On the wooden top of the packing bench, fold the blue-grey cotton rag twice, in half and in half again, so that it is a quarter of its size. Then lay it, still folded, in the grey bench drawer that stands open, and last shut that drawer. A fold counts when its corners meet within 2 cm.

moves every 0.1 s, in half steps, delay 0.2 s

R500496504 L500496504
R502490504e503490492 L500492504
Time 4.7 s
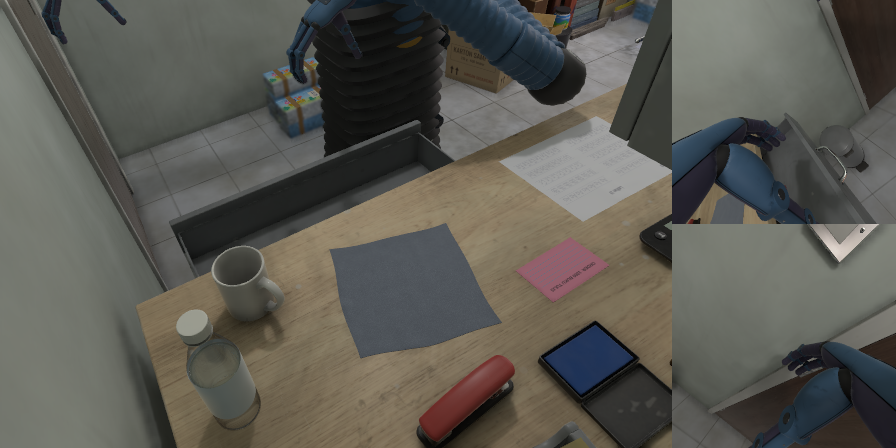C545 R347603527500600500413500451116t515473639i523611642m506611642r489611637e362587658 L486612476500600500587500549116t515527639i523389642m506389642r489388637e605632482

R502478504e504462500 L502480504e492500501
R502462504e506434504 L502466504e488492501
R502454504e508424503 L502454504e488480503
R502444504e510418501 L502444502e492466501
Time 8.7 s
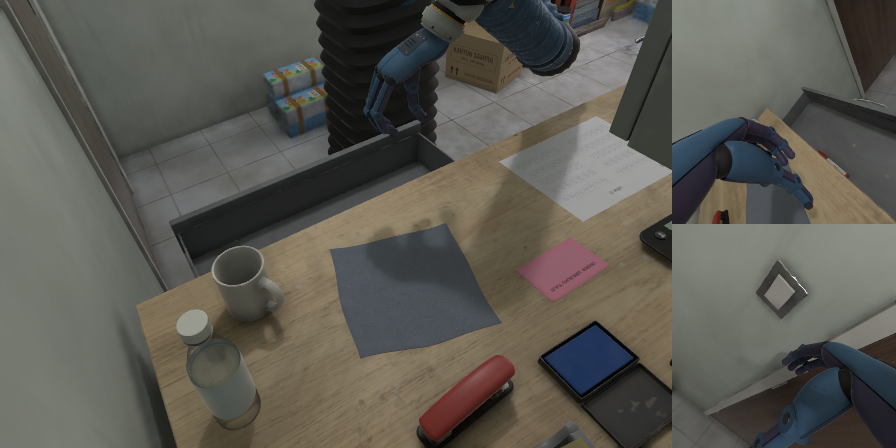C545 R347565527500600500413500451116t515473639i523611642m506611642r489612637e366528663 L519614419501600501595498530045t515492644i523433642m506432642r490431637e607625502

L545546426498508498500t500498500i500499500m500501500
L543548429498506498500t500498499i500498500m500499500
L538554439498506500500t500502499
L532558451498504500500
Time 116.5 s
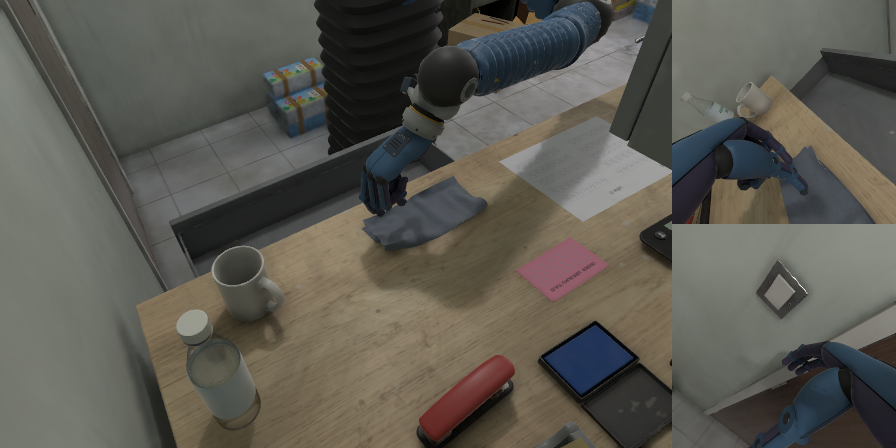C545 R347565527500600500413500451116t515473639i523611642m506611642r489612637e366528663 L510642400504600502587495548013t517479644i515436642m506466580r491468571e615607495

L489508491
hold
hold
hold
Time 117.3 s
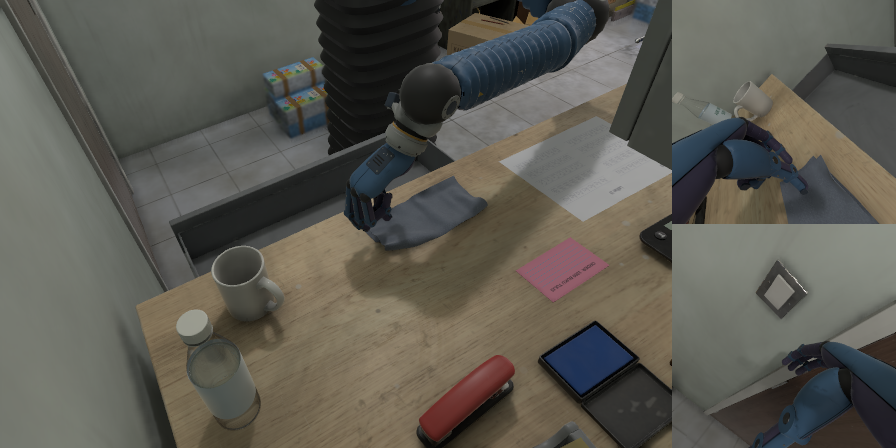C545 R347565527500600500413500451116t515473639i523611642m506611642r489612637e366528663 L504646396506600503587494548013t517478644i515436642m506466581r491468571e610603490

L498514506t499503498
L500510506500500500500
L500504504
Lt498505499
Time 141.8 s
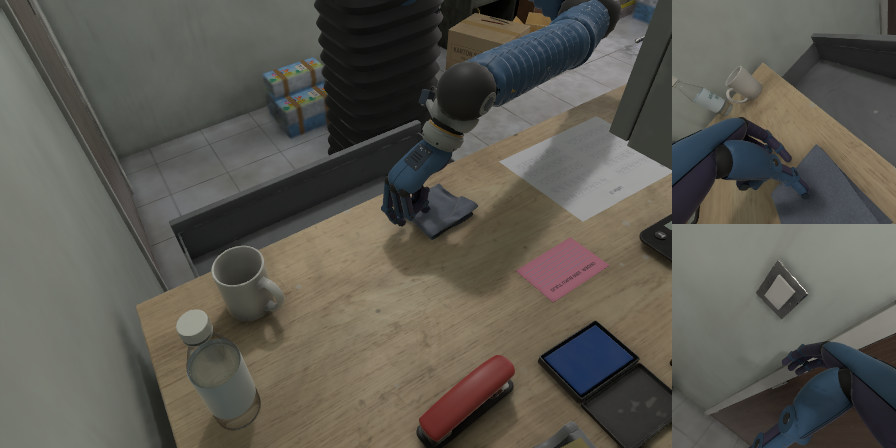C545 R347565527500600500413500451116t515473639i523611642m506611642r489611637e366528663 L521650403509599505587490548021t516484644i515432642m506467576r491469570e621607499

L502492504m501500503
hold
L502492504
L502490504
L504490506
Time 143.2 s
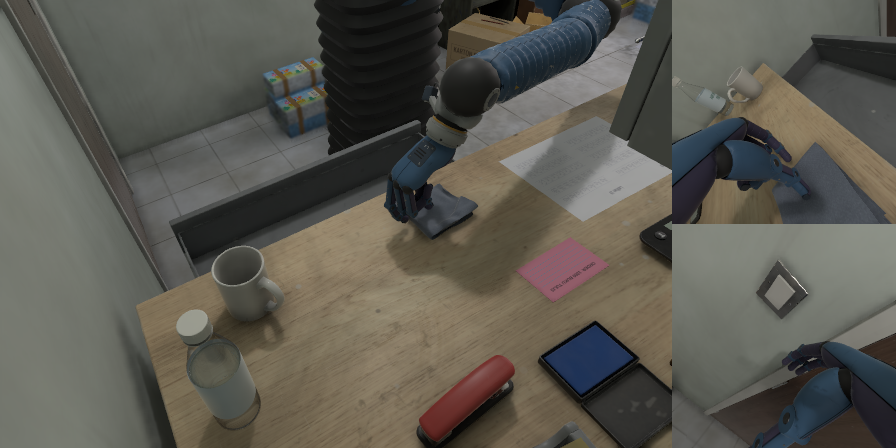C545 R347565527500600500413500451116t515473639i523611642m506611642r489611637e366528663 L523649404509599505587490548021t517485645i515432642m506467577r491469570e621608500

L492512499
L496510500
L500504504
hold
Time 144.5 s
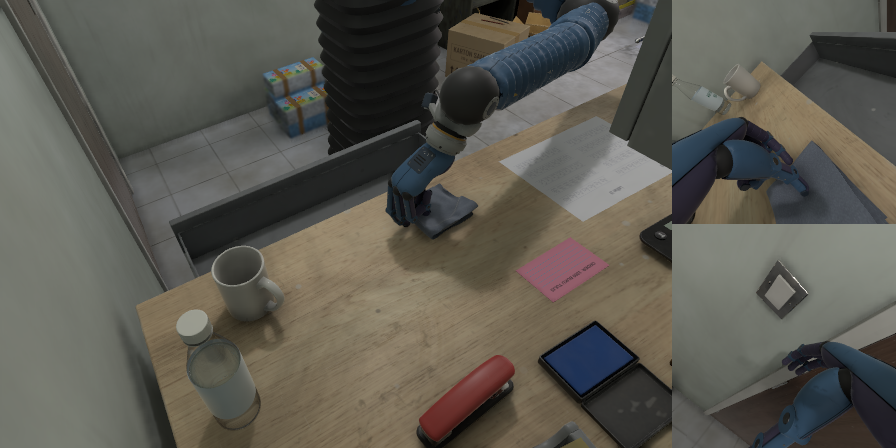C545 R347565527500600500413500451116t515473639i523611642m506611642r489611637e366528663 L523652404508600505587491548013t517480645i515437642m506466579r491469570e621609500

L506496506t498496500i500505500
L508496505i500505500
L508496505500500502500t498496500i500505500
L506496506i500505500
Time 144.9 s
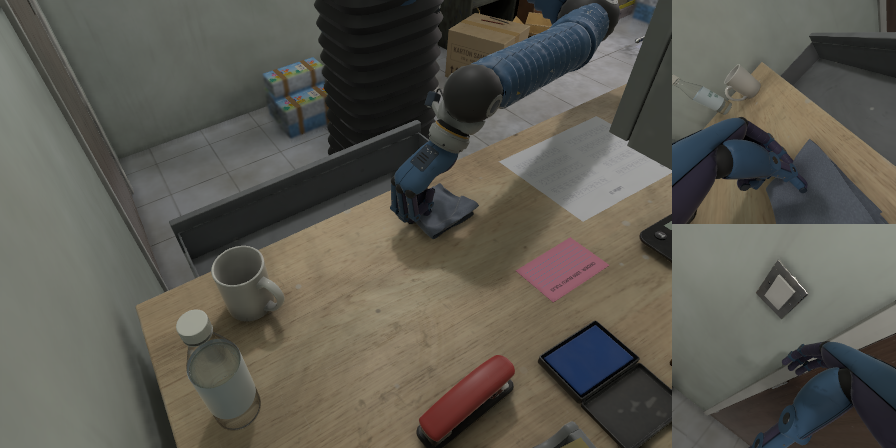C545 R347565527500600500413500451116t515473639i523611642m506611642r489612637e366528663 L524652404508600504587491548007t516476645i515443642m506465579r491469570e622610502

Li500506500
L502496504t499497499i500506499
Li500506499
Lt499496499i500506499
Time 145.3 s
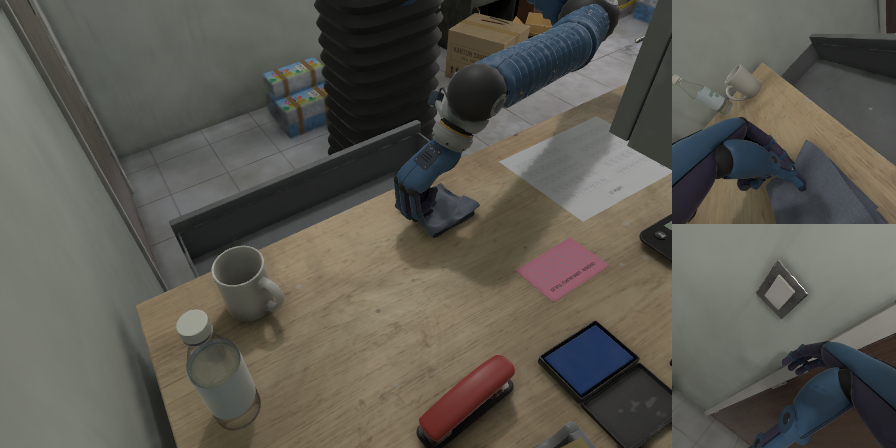C545 R347565527500600500413500451116t515473639i523611642m506611642r489611637e366528663 L525652405507600504587492548002t516474645i515449643m506465579r491469570e623611503

Lt499495499i500505500
Lt498495500i500505500
Lt498495500i500506500m500501501
Lt498495499
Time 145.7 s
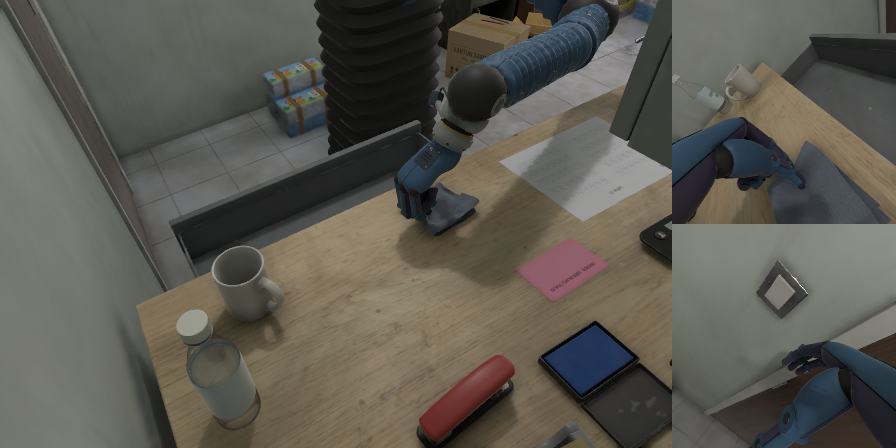C545 R347565527500600500413500451116t515473639i523611642m506611642r489612637e366528663 L525652405507600504587492548000t517471644i515453643m506465580r491469570e623611503

Li501503499
Lt499499500i501505498
Lt499495500i502510496m500501500r500500499
L500490502498500500500t499490500i502514494m500500496r500500496
L498470502t500486499i503516492
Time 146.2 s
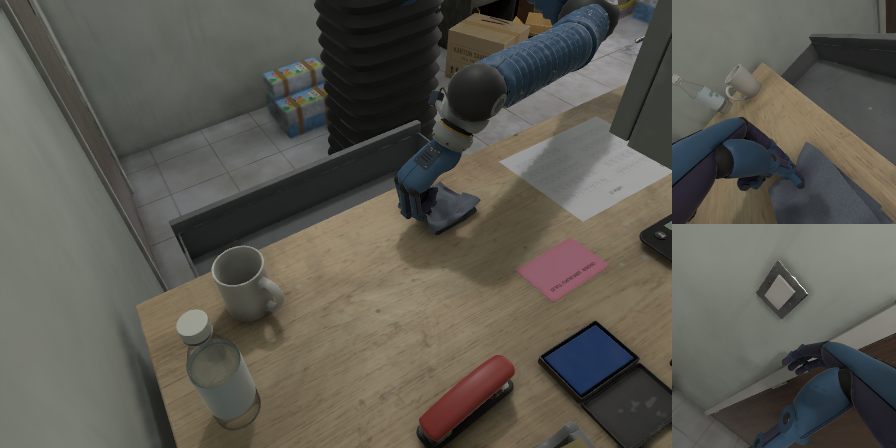C545 R347565527500600500413500451116t515473639i523611642m506611642r489612637e366528663 L525652405507600504587492548000t516471644i515455644m506465580r491469570e623611503

L496452502498500502500m501500496r500500496e499484490
L496442502498500504500m501500496r500499496
L496438502m500500496
L496432502498500502500m500500496r500499497
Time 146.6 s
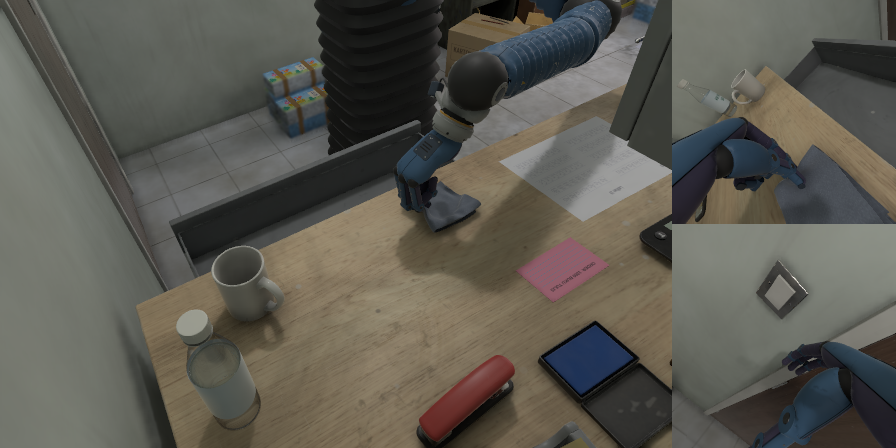C545 R347565527500600500413500451116t515473639i523611642m506611642r489612637e366528663 L524646404506600503587493549000t517472644i517456644m507464577r491469566e623609502

L496426502498500504500m500500496r500499497
L495428508498500504500m500500496r500499497
L491434517498500504500r500499497
L484446529498500502500m501500496r500499497
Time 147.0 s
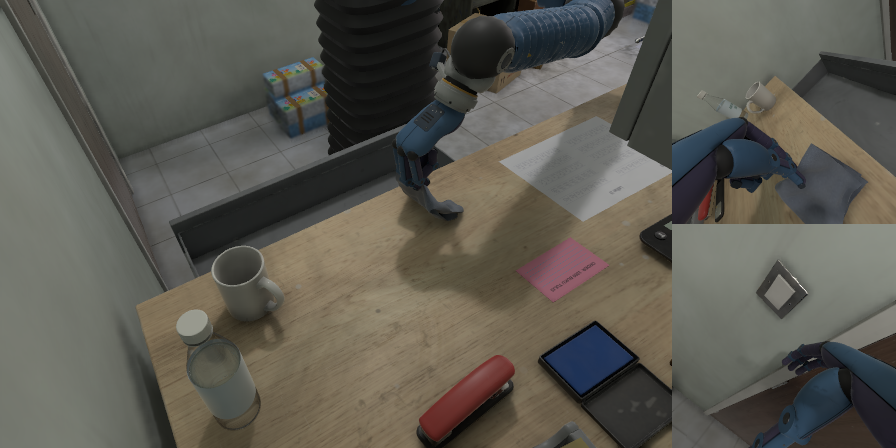C545 R347565527500600500413500451116t515473639i523611642m506611642r489612637e366528663 L523632404504600502587496549000t517471644i517456644m506464574r491467561e623607501

L475460544498500502500m501500496r500498498e504494500
L464476561
L459488573500500502500m500500496
L456494578
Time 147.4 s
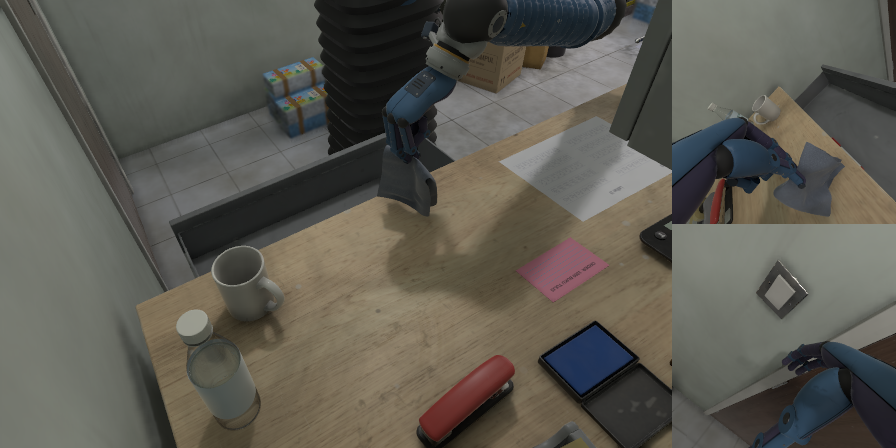C545 R347565527500600500413500451116t515473639i523611642m506611642r489611637e366528663 L519622411502600500587498549000t517471644i517456644m507464572r491465558e623606500

L459496573500500502500
L468496559m500499496
L481498540500500502500
L491496519
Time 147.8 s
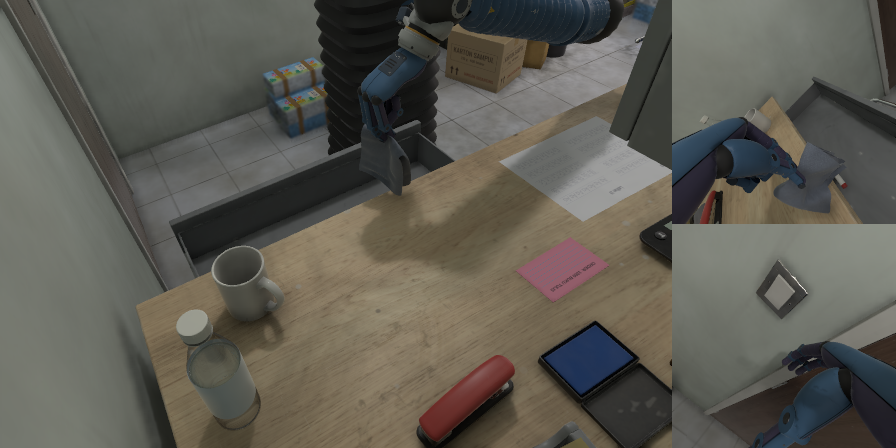C545 R347565527500600500413500451116t515473639i523611642m506611642r489612637e366528663 L510622426501600500587499549000t517471644i517456644m506464570r491465558e624608503

hold
hold
hold
hold
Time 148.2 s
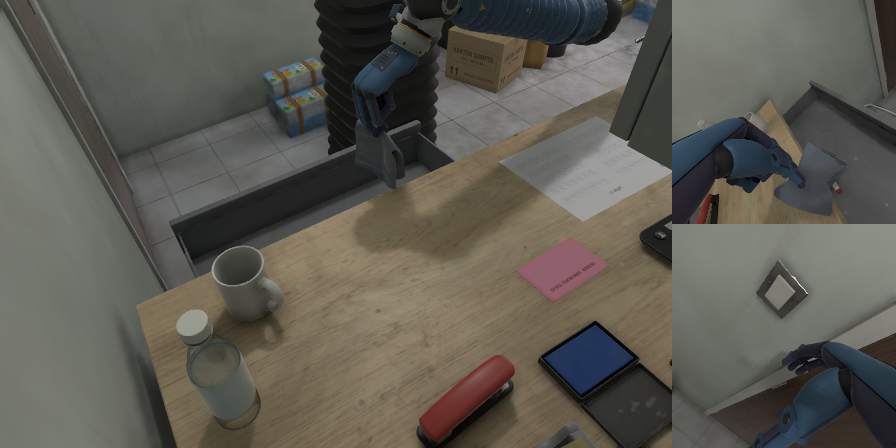C545 R347565527500600500413500451116t515473639i523611642m506611642r489612637e366528663 L508622429500600500587500549000t517471644i517456644m506463568r491465558e624610504

hold
hold
hold
hold
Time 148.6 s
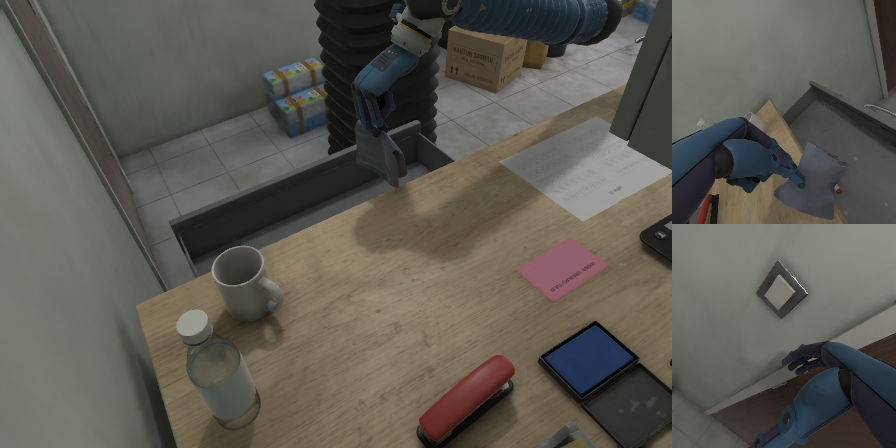C545 R347565527500600500413500451116t515473639i523611642m506611642r489612637e366528663 L508622429500600500587500549000t517471644i517456644m506463568r491465558e624610504

hold
hold
L492498523e502496500
L481502544e504498504
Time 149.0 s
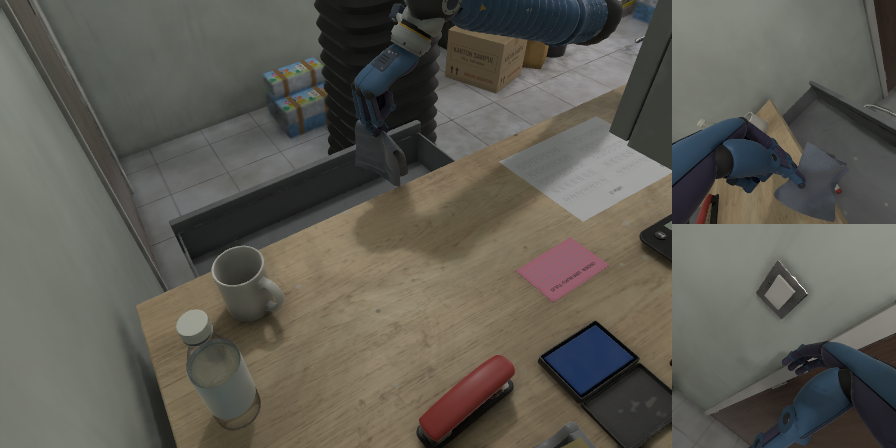C545 R347565527500600500413500451116t515473639i523611642m506611642r489612637e366528663 L508622429500600500587500549000t517471644i517456644m506463568r491465558e624610504

L474506560
L471510566
L472524560
L478538548
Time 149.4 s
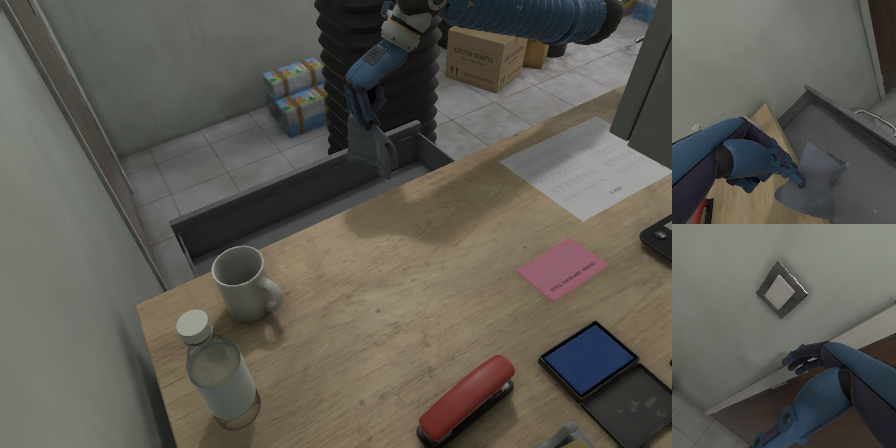C545 R347565527500600500413500451116t515473639i523611642m506611642r489612637e366528663 L504624438500600500587500549000t517471644i517456644m506463568r491465558e625610505

L484556533
L491570519
L497580508
L496582506e503522520
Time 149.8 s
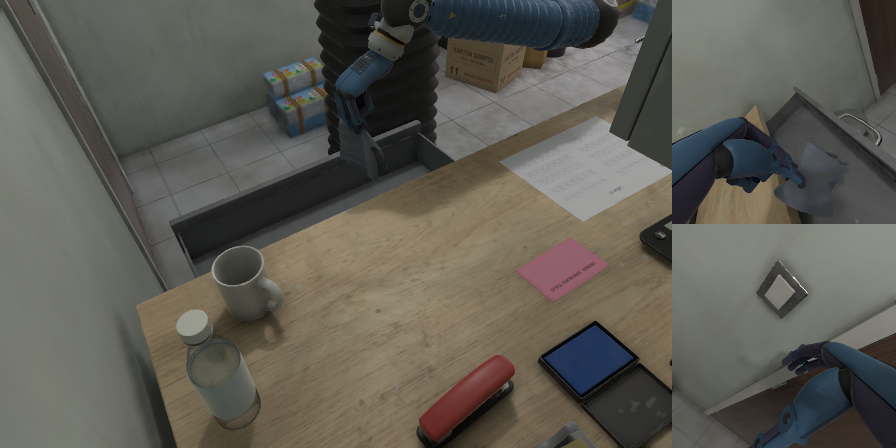C545 R347565527500600500413500451116t515473639i523611642m506611642r489611637e366528663 L499634447500600500587500549000t517471644i517456644m506463568r491465558e626614508

L496582504
L494582504
L488572499
L479556494
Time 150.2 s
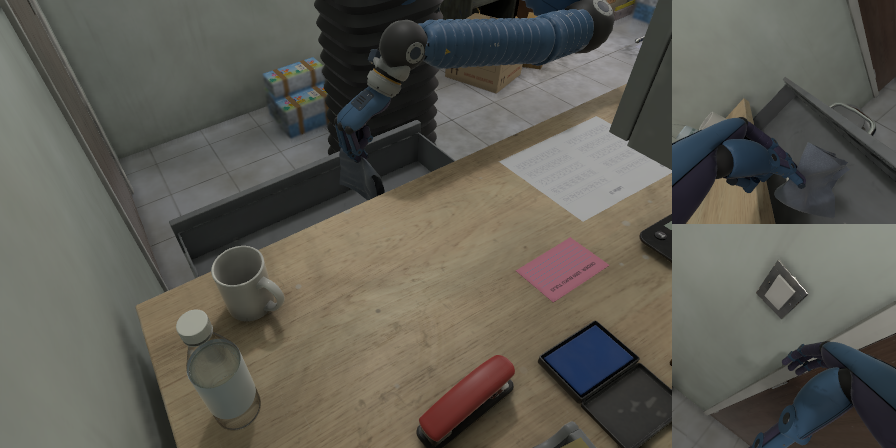C545 R347565527500600500413500451116t515473639i523611642m506611642r489612637e366528663 L498652448500600500587499549000t517471644i517456644m506463568r491465558e626619512

L471542486
L462532481
R500496504 L456524477
L454520475
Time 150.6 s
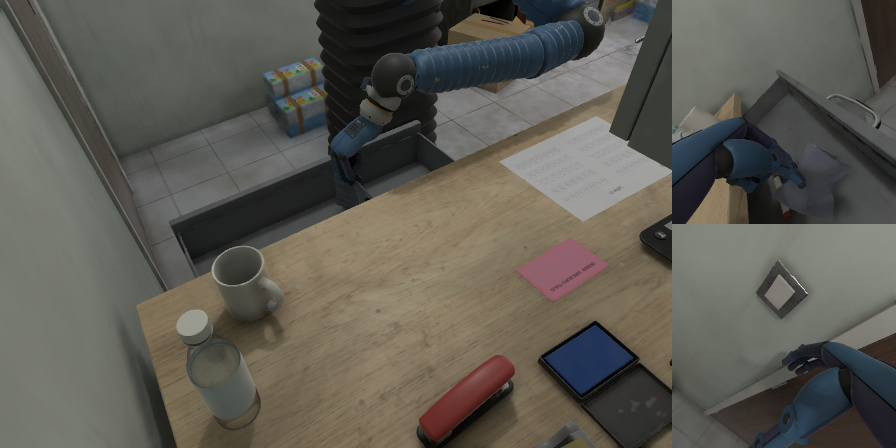C545 R347565527500600500413500451116t515473639i523611642m506611642r489612637e366528663 L493665445500600501587499549000t517471644i517456644m506463568r491465558e623622512

L452520476
L454522477
L458522479
L465522483500500498500
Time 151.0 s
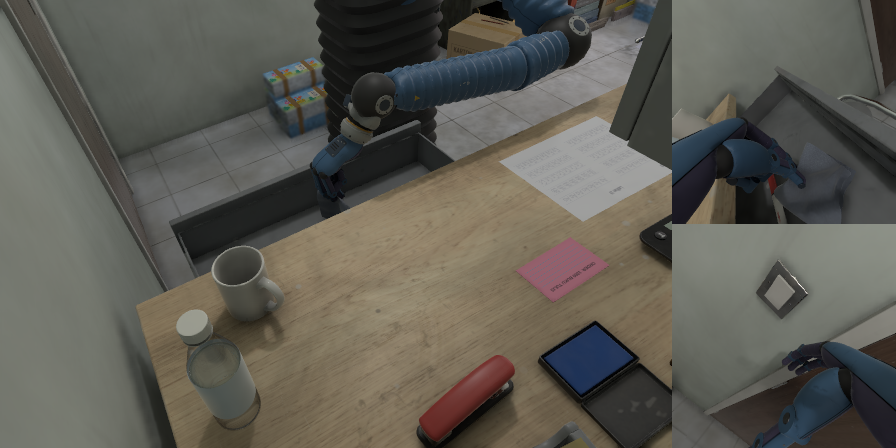C545 R347565527500600500413500451116t515473639i523611642m506611642r489612637e366528663 L483670439501600501587499549000t517471644i517456644m506463568r491465558e614624506

L469524484
L469524484502502498500
L471526484502500496500
L471526484502500496500
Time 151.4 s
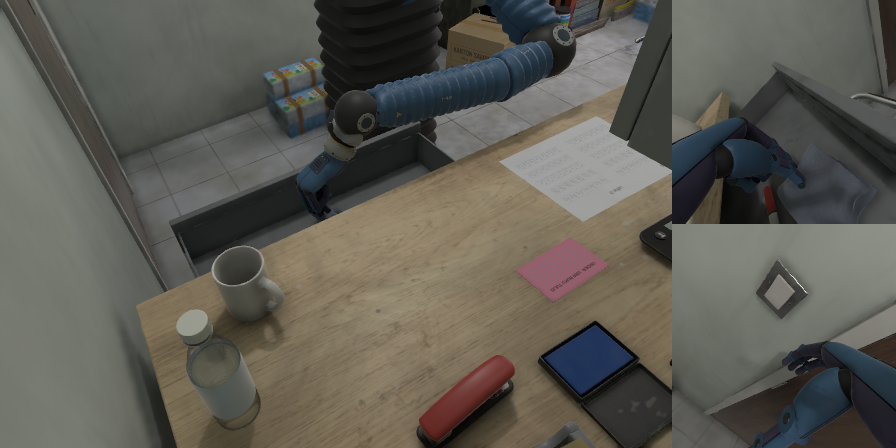C545 R347565527500600500413500451116t515473639i523611642m506611642r489612637e366528663 L475677435502600501587498549000t517471644i517456644m506463568r491465558e605626501

L471528486502500496500
L471526486
L475522486500500498500
L479518488502500498500
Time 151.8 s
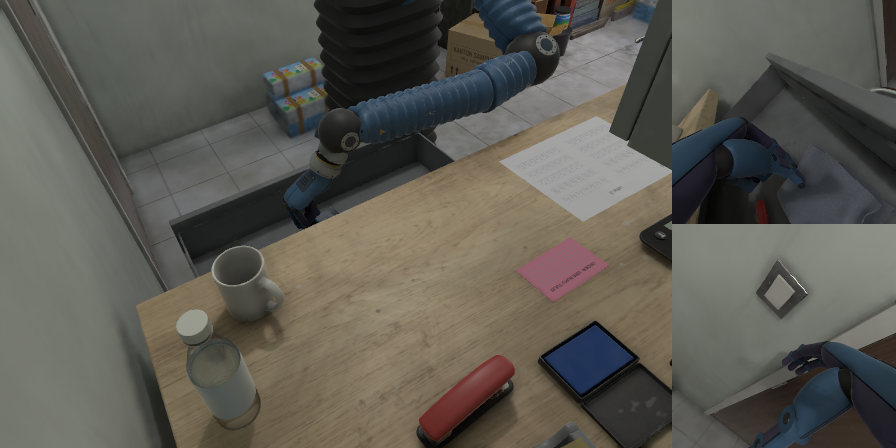C545 R347565527500600500413500451116t515473639i523611642m506611642r489612637e366528663 L469683431506600503587494548000t517471644i517456644m506463568r491465558e596629499

L488510495
L496500500
L500496502498500500500
R502496504
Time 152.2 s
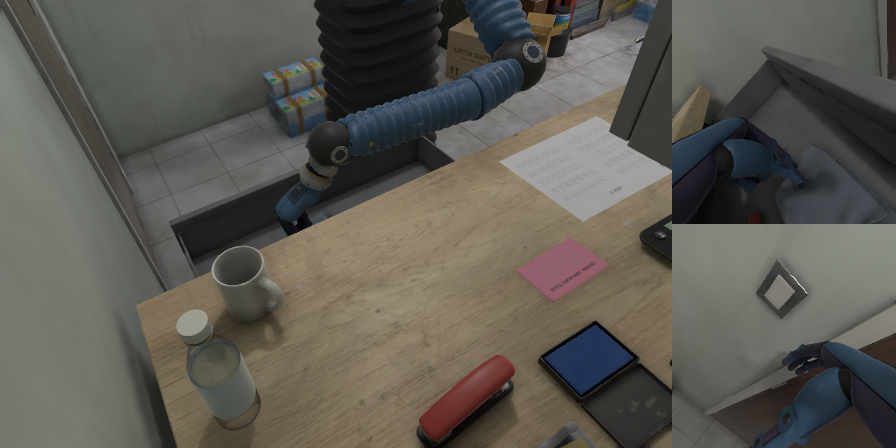C545 R347565527500600500413500451116t515473639i523611642m506611642r489612637e366528663 L465687429507600505587492548000t517471644i517456644m506463568r491465558e589631497

hold
hold
Lt498492500i500508495m501501501r500501502
L498494502t498502500i499492498m500502506r500503507
L498494500t497509500i498482498m500502510r500502508
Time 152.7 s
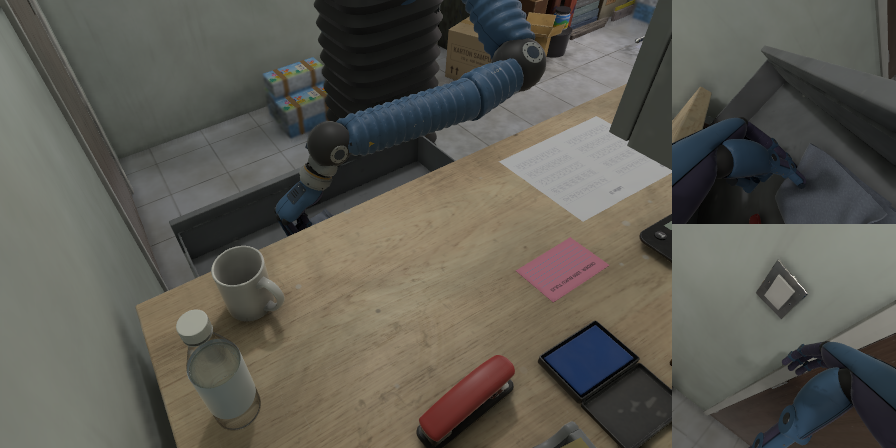C545 R347565527500600500413500451116t515473639i523611642m506611642r489612637e366528663 L465687429507600504587492548000t517471644i517456644m506463568r491465558e589631497

L498494500t498511500i499480499m500501505r500501507
R500496504 L498494500i499487501m500500503r500501506
L496494500t498503500m500500503
hold
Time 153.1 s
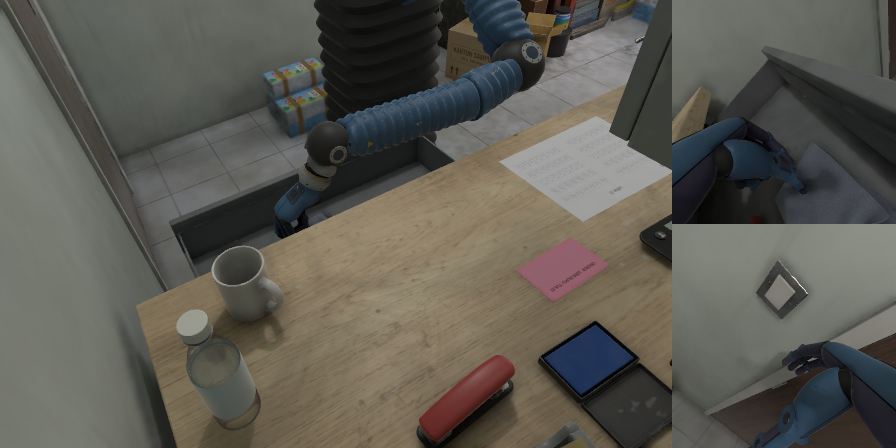C545 R347565527500600500413500451116t515473639i523611642m506611642r489612637e366528663 L464687429507600504587492548013t516479644i515437642m506466574r491467567e589631497

L498494502i500501500
L498494502t499501500m501500503
L498494500
L498494500
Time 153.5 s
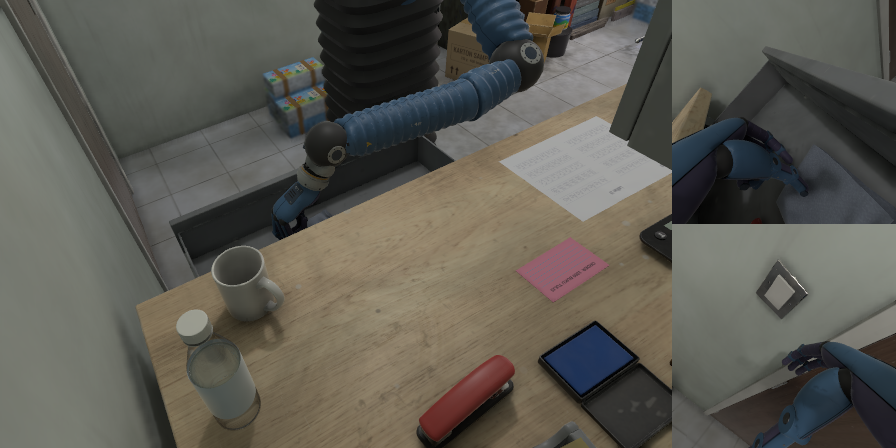C545 R347565527500600500413500451116t515473639i523611642m506611642r489611637e366528663 L464687428507600504587492548015t516480645i515436642m506466575r491468570e588631497

L498490500m500500503
L496478500
L494462500498500502500
L494448502496500504500m500500503
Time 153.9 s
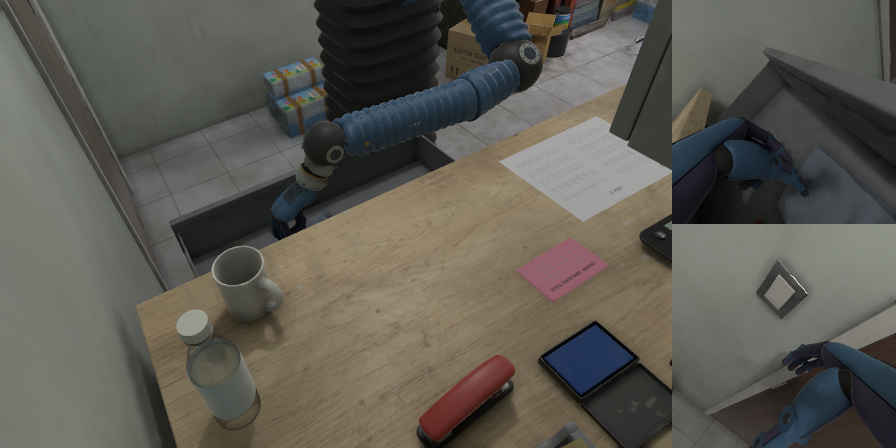C545 R347565527500600500413500451116t515473639i523611642m506611642r489611637e366528663 L463686428507600504587492548015t517481645i515436642m506467576r491468570e587631497

L494442502m500500504
L494448500498500502500
L496460500498500502500t499500499m500499503
L498478502m500499503
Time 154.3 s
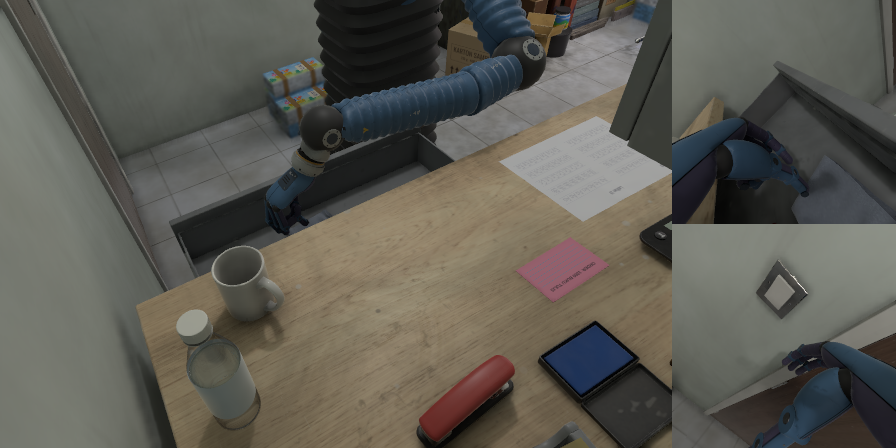C545 R347565527500600500413500451116t515473639i523611642m506611642r489612637e366528663 L461676428505600502587495548015t517481645i515436642m506467578r491468570e588629495

hold
hold
hold
L493472509498494504500
L483448517496488506500
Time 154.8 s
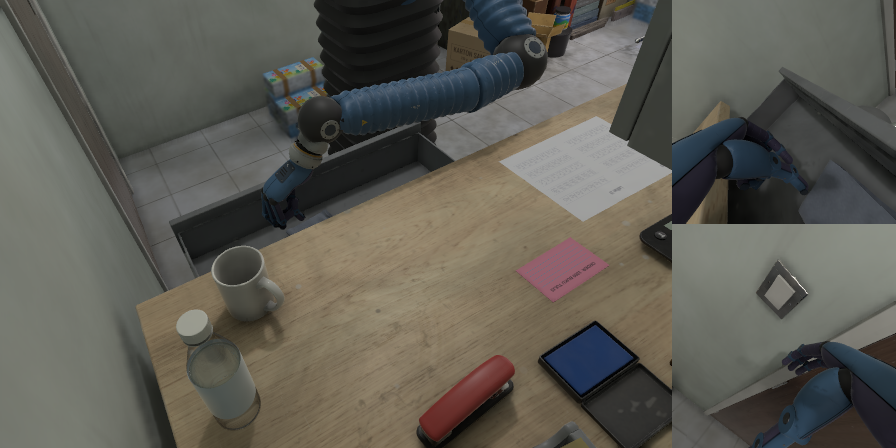C545 R347565527500600500413500451116t515473639i523611642m506611642r489612637e366528663 L461673428504600502587496548013t517479644i515436642m506466580r491468570e588627494

L474430526494484506500
L466422531495480508500
L461428537493478511500
L455444545491476511500
